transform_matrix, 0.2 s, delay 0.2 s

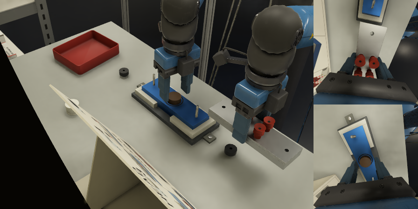R 443 11 67, 0 0 -100, -98 22 0, 51. L 447 227 107, 0 0 -100, -100 4 0, 56. Base. Camera 920 455 608, -51 -54 -67, -73 68 1
right matrix: -0.217 -0.976 0.001 0.443 -0.976 0.217 -0.004 0.011 0.003 -0.002 -1.000 0.067; gripper: 0.051
left matrix: -0.042 -0.999 -0.004 0.447 -0.999 0.042 -0.002 0.227 0.002 0.004 -1.000 0.107; gripper: 0.056
base: 0.000 0.000 0.000

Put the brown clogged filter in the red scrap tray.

right matrix: -0.217 -0.976 0.000 0.445 -0.976 0.217 -0.002 0.012 0.002 -0.001 -1.000 0.055; gripper: 0.050
left matrix: -0.042 -0.999 -0.004 0.447 -0.999 0.042 -0.001 0.227 0.001 0.004 -1.000 0.109; gripper: 0.046
